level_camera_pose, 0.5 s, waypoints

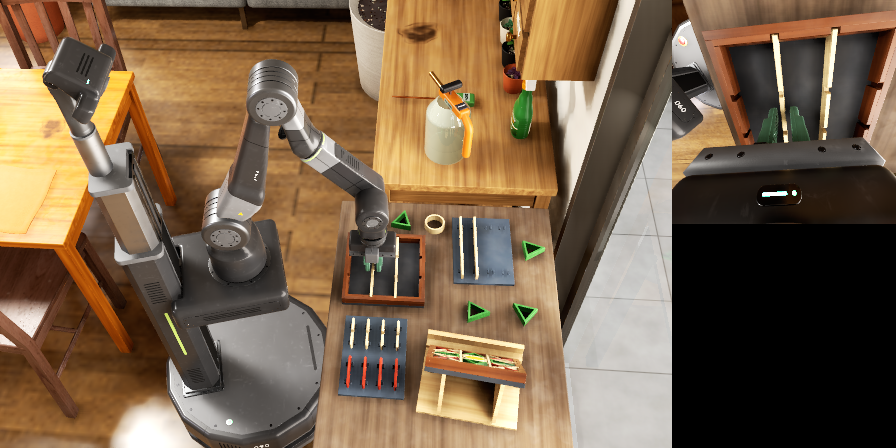R 8 1490 998, 0 100 0, 100 0 -9, 17. Base. Camera 2343, -5 79 61, 100 6 0
R502873500500600500600500491017 B500500500

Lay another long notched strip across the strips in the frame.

R522863504500600500600500491023
